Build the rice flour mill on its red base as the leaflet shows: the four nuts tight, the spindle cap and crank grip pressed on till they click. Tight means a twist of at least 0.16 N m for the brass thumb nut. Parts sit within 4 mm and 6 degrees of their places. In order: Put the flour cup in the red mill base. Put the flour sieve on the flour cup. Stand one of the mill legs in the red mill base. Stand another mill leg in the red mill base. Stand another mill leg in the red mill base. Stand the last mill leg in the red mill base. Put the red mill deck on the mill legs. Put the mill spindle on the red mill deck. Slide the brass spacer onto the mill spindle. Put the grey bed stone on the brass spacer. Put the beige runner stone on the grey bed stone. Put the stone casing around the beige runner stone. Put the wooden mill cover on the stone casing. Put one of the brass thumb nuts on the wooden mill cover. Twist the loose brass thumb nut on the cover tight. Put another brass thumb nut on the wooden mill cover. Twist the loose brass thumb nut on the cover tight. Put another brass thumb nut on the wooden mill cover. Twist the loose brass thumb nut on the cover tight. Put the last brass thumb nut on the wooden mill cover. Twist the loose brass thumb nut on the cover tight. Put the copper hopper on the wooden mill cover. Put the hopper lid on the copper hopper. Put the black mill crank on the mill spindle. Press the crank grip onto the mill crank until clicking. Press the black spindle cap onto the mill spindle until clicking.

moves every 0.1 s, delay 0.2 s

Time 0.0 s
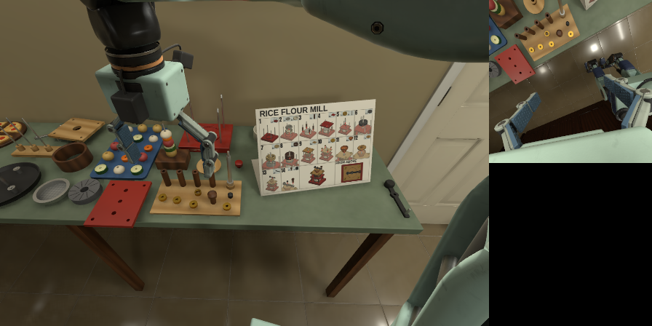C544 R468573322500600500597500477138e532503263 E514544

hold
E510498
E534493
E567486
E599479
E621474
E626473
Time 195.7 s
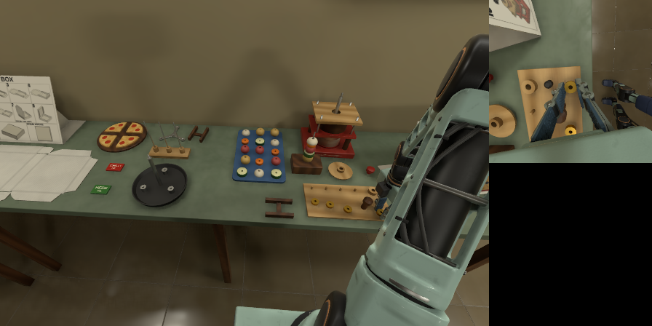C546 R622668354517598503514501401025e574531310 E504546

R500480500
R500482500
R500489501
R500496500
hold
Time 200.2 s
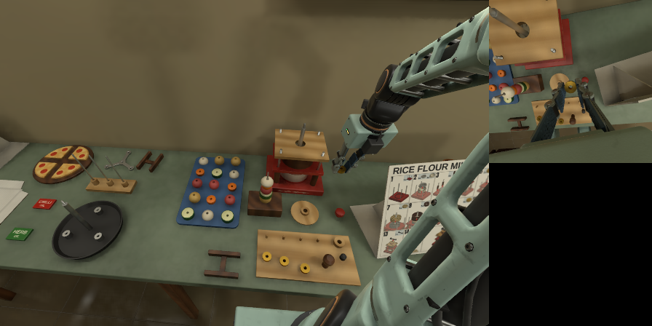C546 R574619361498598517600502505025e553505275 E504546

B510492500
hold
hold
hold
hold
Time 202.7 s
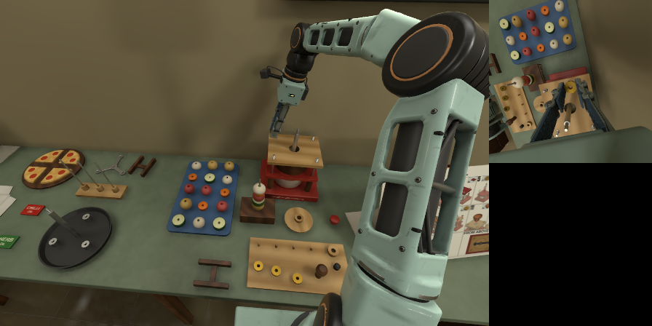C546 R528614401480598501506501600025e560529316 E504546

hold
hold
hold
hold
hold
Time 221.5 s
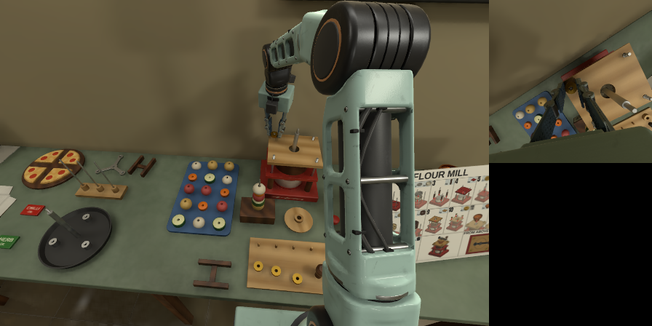C546 R529623408510598517589499454026e533524315 E504546

R498499499501550500500
R498499499501549501500
R497499499501546500500
R497499500501528500500
R497499500501509500500
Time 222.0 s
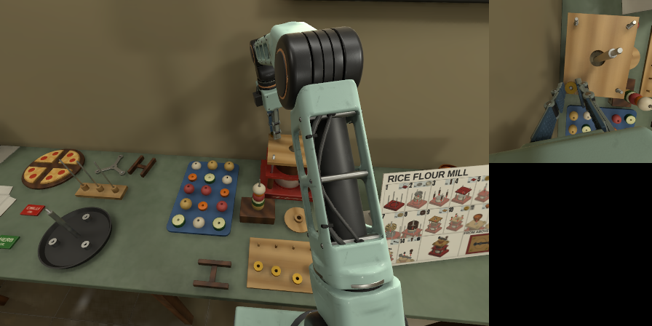C546 R529623408519598502514499401026e524533322 E504546

hold
hold
R499499500500479500514
R499499500500458501510
R499499500499451500500
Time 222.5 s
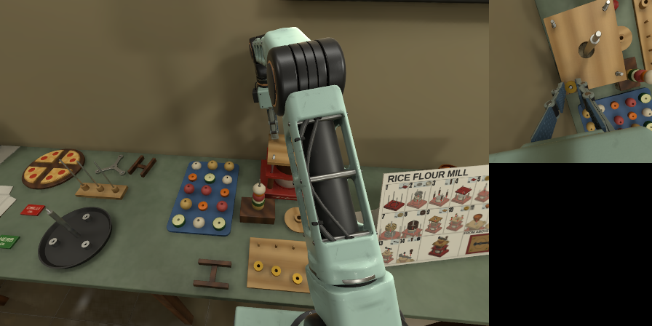C546 R529623408520598497489500401025e522536324 E504546

R501500500499449500500
R500501500499450500500
R501500500499450500500
R500500500500451500500
R501500500500451500500
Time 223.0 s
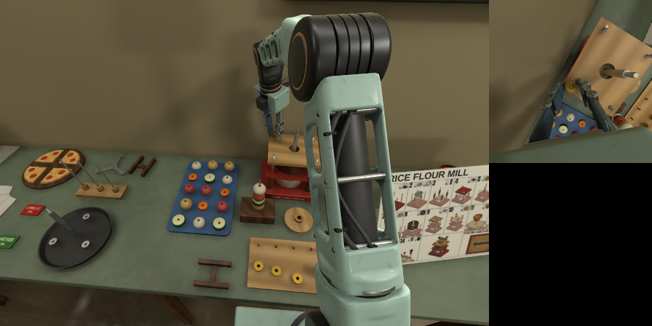C546 R529622408515598513570499428036e529526317 E504546

R501500499499450500500
R500500500499451500500
R500500501499450501500
R500500500499450501500
R501501500500450500500
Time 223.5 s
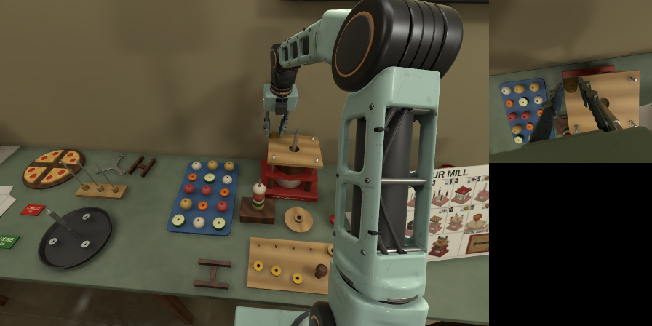C546 R529622408499598520599498514036e542523314 E504546

R500501500500450500500e527517511
R499500500499450500500
R501500501499454500485
R500501500500469500500
hold
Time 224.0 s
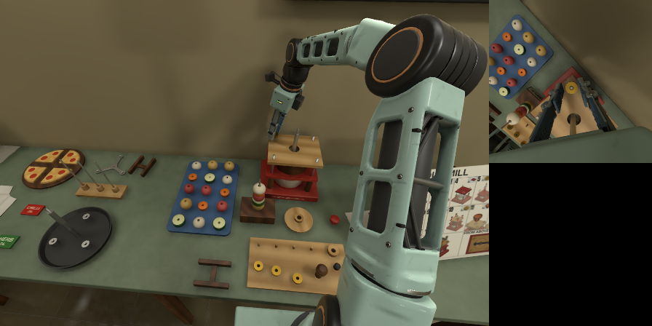C546 R529622408484598510546499589036e557531319 E504546

R500500499500516500500
R500500500500539500500
R500500500500549500500
R500500499500551500493
R500500499500550500500
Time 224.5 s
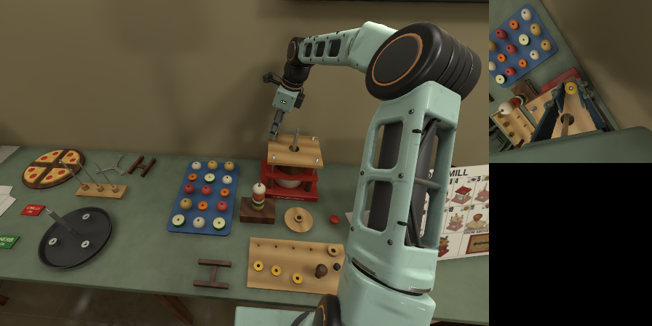C546 R529622408484598510547499588027e556531319 E504546

R500499499500550500500
R499499499499550500504
R499499499500551500500
R499499498500550500500
R499499498500550500500
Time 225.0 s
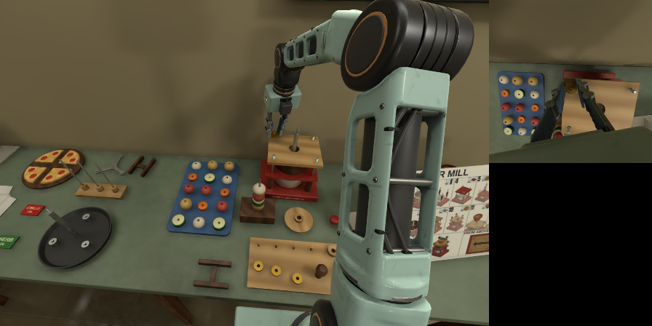C546 R529622408499598520599499511027e542523314 E504546

R498499498500550501500e479508508
R498499499501550501500
R498499499501550500500
R497499499501551500500
R497499499501551500500
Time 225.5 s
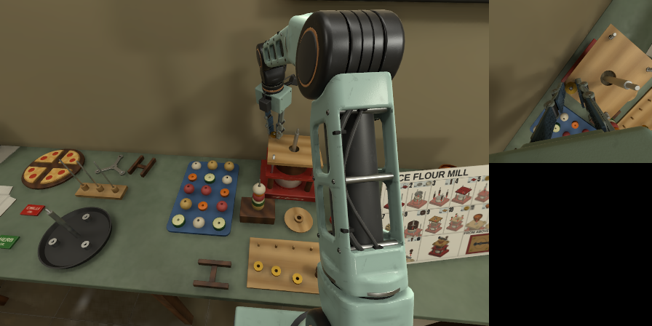C546 R529623408515598512567499426027e529527317 E504546

R497499499501546500500
R497499499501528500500
R497499500501510500500
hold
hold
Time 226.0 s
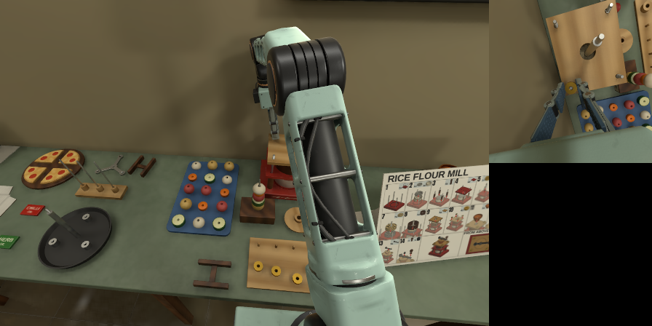C546 R529623408520598497490499401027e522536324 E504546

R497499500500478501515
R497499500500457501509
R498499500499450500500
R500500500499451500500
R500500500499451500500
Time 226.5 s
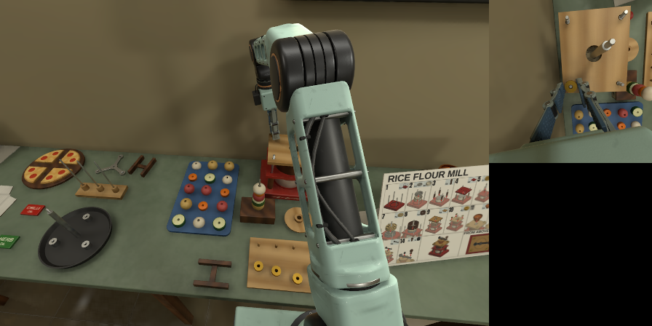C546 R529623408519598504520500402035e523532321 E504546

R500500500500450500500
R500500500500451501500
R501500500499450500500
R501500500499451500500
R500500500499451500500e531502500
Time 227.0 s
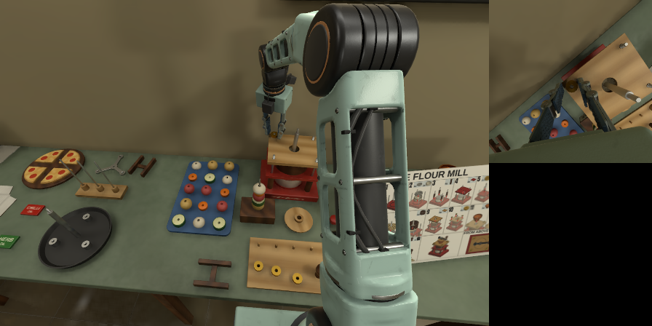C546 R529623408509598518591499459036e534524315 E504546

R500500500499450500500
R500500501499451501500
R499501501500450501500
R500501500500453500485
R501500499500469500500
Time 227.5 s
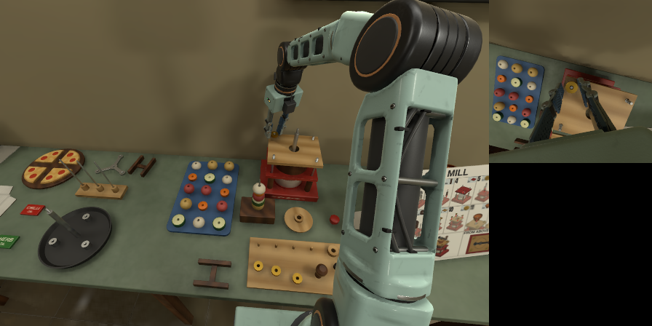C546 R529622408492598517587499549036e549525315 E504546

R500500500500489500500
R499500500500516500500
R499500500500539500500
R499500499500549500494
R499500499500551500500
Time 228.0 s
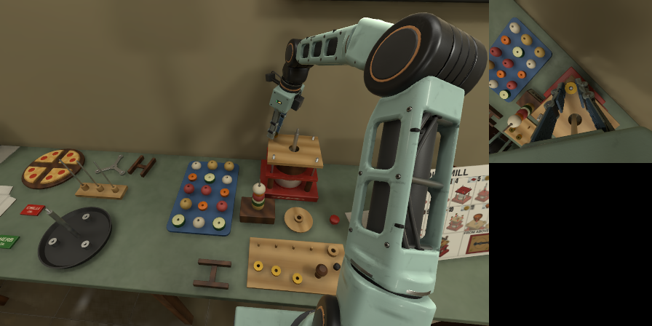C546 R529622408486598513563498577026e554528317 E504546

R499500499500552500500
R499499498500551500500
R498499498501550501500
R498499498501551501500
R498499498500552500500
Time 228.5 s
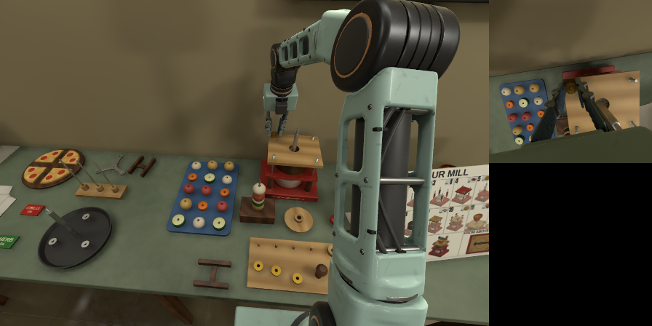C546 R529622408503598519600498494025e539523314 E504546

R497499499500552500500e479512511
R497499499501552501500
R497499499502551501500
R496499499502551500500
R496499499501548500500
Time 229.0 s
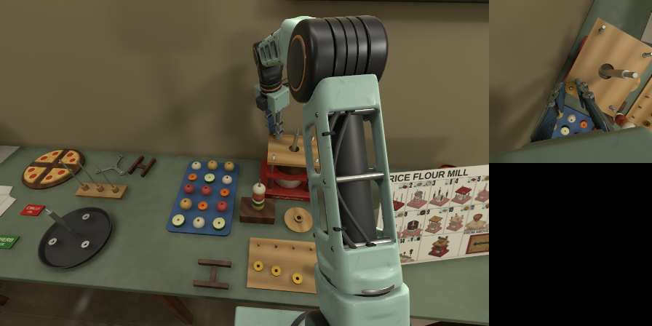C546 R529623408517598509551499414025e527529319 E504546

R496499500501530500500
R496499500
hold
R496499500501500501500
hold
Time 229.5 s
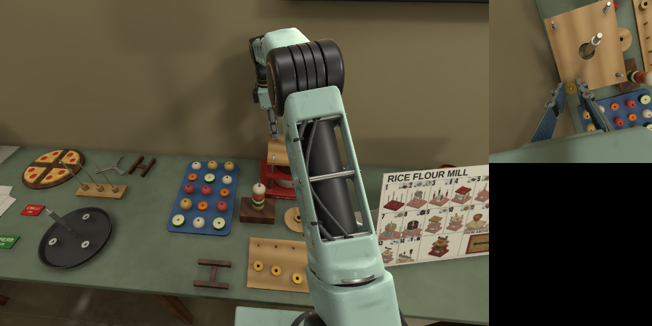C546 R529623408520598497489499401025e522537325 E504546

hold
R497499500500479501515
R497499501500457501510
R500500501500450500500
R502500501500449500500
